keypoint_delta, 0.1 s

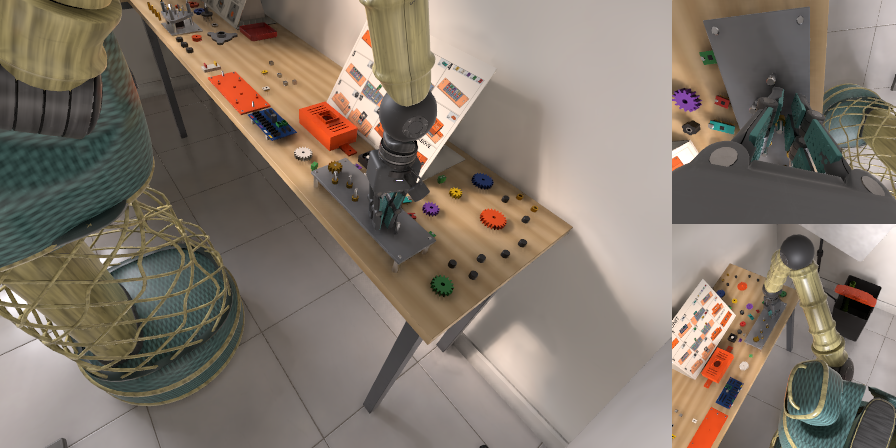R 128 499 465, 0 100 0, -97 0 -23, 14. Base. Camera 568, 5 75 66, 100 -7 0

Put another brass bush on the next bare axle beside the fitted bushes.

R500503500486500497513500504 B500500500
